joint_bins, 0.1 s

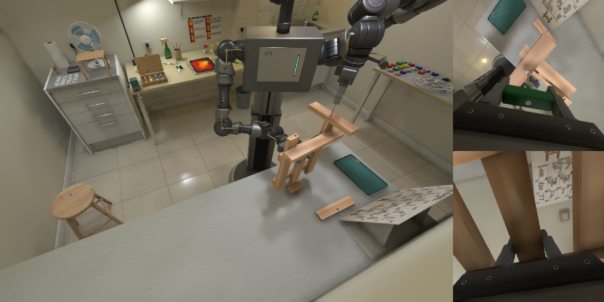R joints 27 8 -89 101 53 -23 13, 480 116 251, 83 56 1, -56 83 0, 48. L joints 144 26 -113 117 -71 43 59, 423 188 549, 1 0 -100, 87 -49 1, 75. Torso joints 886. Base. Camera 1135 -186 975, -69 -6 -73, -7 100 -2

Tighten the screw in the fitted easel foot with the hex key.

128 128 128 127 128 128 128 88 126 128 130 128 125 128 169 151 128 128 128 128
